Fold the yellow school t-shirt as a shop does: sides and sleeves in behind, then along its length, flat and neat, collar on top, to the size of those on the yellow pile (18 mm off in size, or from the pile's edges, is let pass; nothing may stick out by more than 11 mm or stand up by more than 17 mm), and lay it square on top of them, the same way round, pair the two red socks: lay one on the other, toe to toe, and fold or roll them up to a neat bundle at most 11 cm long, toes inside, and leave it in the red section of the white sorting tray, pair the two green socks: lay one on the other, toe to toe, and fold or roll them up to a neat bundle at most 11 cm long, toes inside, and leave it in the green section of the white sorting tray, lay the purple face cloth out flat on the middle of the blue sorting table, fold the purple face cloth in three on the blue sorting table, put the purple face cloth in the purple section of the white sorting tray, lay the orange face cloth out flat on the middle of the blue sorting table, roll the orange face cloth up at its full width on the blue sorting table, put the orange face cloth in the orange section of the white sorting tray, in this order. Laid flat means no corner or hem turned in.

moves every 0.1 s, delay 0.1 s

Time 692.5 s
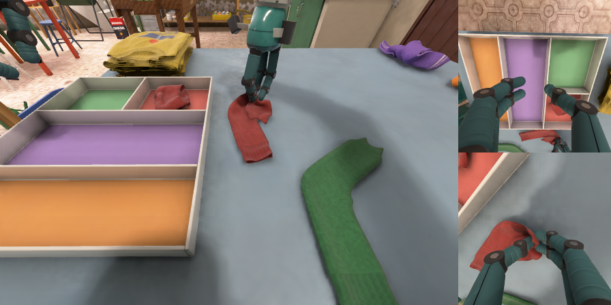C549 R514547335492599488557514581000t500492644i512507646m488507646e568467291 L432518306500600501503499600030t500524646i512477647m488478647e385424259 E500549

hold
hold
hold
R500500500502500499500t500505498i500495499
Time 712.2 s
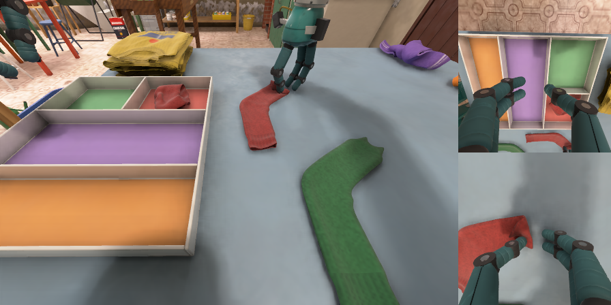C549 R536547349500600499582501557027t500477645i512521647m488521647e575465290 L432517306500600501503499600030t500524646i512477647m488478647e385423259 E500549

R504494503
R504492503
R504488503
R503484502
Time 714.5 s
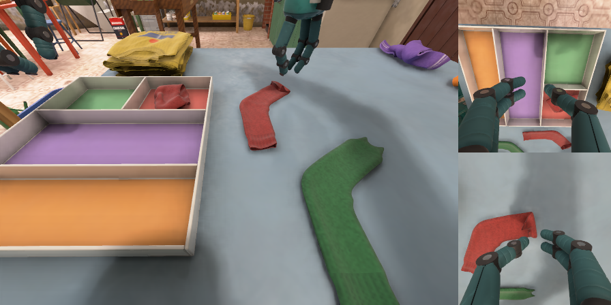C549 R533537347501600501580498560014t500485645i512515647m488515646e577458290 L437518310500600501503499600030t500524646i512477647m488478647e390423264 E500549

R488501492500497499500t500504500i500495500m500495500 L513500509500499500500
R490502492500497499500t500502500i500498500m500499500 L513501508
R490502493501497499500t500505499i500496499m500496499 L513501509
R491502494t500501500i500499500m500499500 L514500509
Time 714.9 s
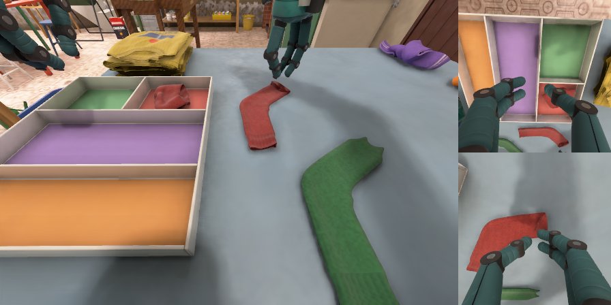C549 R529537344503600502578497563008t500487645i512512647m488513646e575458290 L442518313500600500502500600030t500524646i512477647m488478647e393424268 E500549

R492503494501498499500t500503499i500497499m500497499e496497501 L514500509500499500500
R493504495501497499500t500499500i500499500m500501500e496497501 L513500509
R494504497t500503499i500497499m500498499 L512500509
R495503498500498500500t500500501i500501500m500500501 L512501509
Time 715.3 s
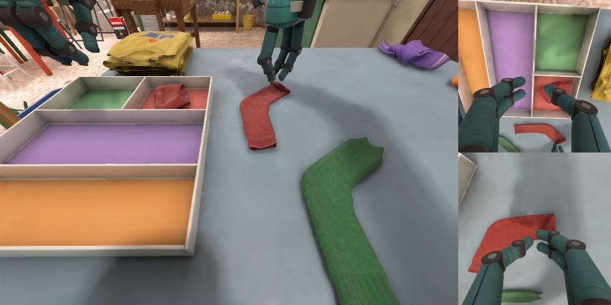C549 R525538342504600503575495566004t500489644i512510646m488511646e574457290 L448518317499600500501500600030t500524646i512477647m488478647e398424272 E500549

R497503498t500503499i500498499m500498499 L513501509
R498504498t500505498i500496499m500495499 L513501510
R498505498t500498501i500501501m500500501 L513502509
R497506498 L513503509
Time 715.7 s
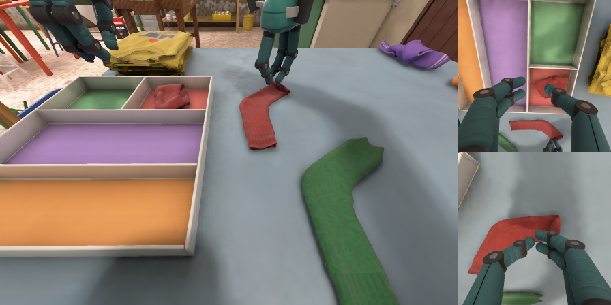C549 R524540341504600503574495567000t500493644i512507645m488508645e573458291 L454518321500600500501500600030t500524646i512477647m488478647e405426277 E500549

R497507498 L513504509
R498507499 L512506509
R499507499m500501500 L512507509e514504508
R500507499 L513506509e515504508
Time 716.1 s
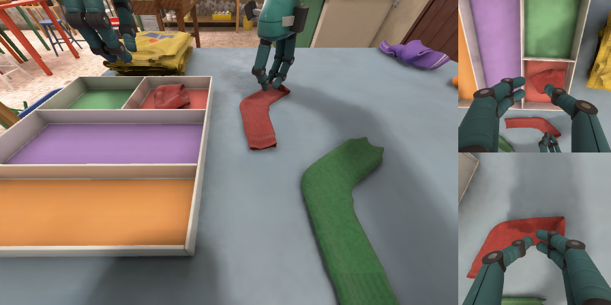C549 R523543341504600503575495567004t500489645i512510646m488510647e572460291 L459521325500600500501500600030t500524646i512477647m488478647e411428280 E500549

R500507500 L512504508e512504507
R501507500 L510504506e510504506
R501505500 L508504505
R500502501 L506502504
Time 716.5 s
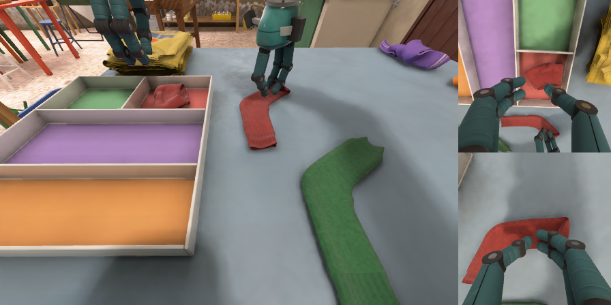C549 R523546340504600503575495567005t500489646i512510646m488511647e572461291 L464522328499600500501500600030t500524646i512477647m488478647e415429283 E500549

hold
hold
R500500500
L500501500
hold
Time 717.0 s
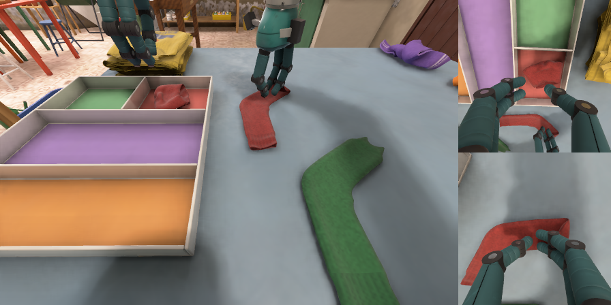C549 R523546341504600503575495567005t500489646i512510646m488511647e572461291 L465523329500600500501500600030t500524646i512477647m488478647e416430283 E500549

R500501500
hold
R500502500
hold
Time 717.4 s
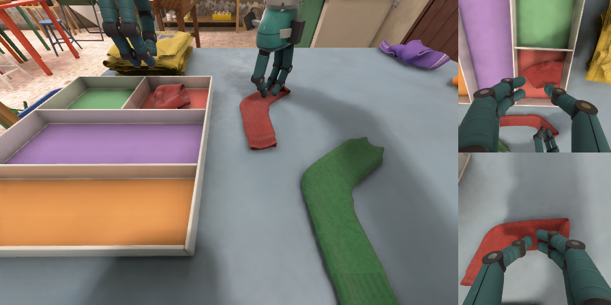C549 R523546341504600503575495566005t500489646i512510646m488511647e572462291 L465523329500600500501500600030t500524646i512477647m488478647e416430284 E500549

R500502500
Rt500496500i500504500m500504500
R502502501
R503502503i500504500
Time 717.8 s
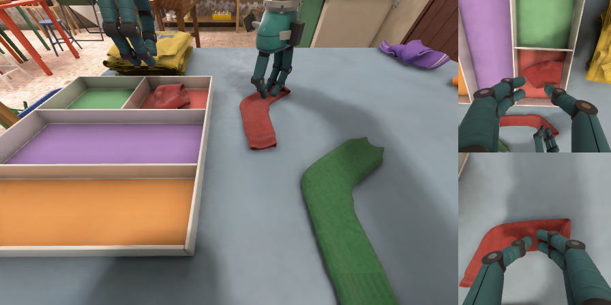C549 R523547341504600503575495566006t500488646i512511646m488511647e572462291 L465523329500600500501500600030t500524646i512477647m488478647e416430284 E500549

R504502503t500493500i500506500m500506500
R504502503i500504500m500504500
R504501503t500489500i500508500m500508500
R504501503t500492500i500504500m500504500
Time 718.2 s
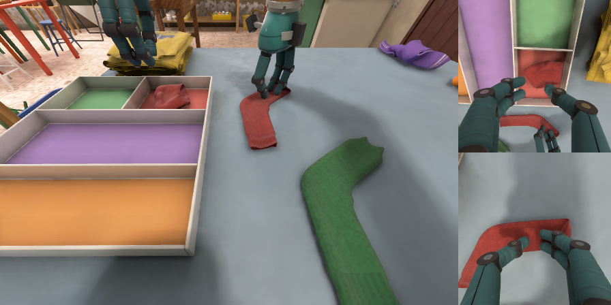C549 R524547342503600503575495566019t500481645i512517646m488517647e572463291 L465523329500600500501500600030t500524646i512477647m488478647e416430284 E500549

R504501503t500487500i500509500m500509500
R504501503i500505500m500505500
R504501503t500486500i500509500m500509500
R504501504m500506500
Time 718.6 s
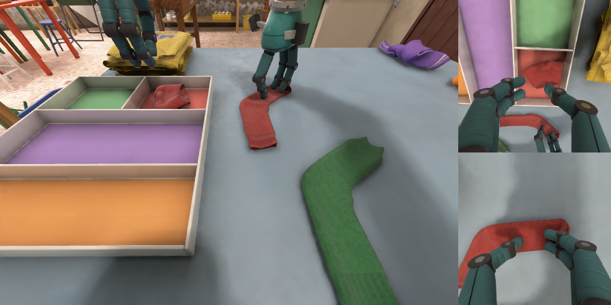C549 R526547343504600503575495566037t500470645i512525646m488525647e572463291 L465523329500600500501500600030t500524646i512477647m488478647e416430284 E500549

R503501504t500486500i500509500m500509500
R503501503
R503500503t500488500i500509500m500509500
R503500503t500490500i500507500m500507500
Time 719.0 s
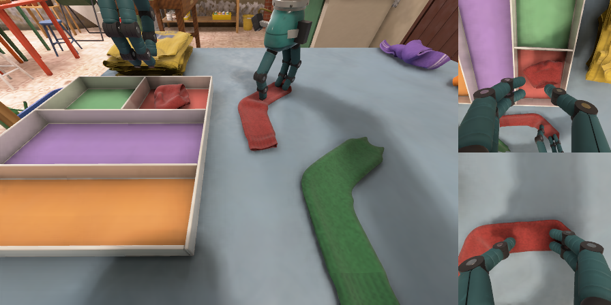C549 R528547345503600503575495566059t500458644i512533646m488533647e572463291 L465523329500600500501500600030t500524646i512477647m488478647e416430284 E500549

R503501503t500490500i500508500m500508500
R503501503t500492500i500507500m500507500
R503500503t500492500i500508500m500508500
R503501503m500508500
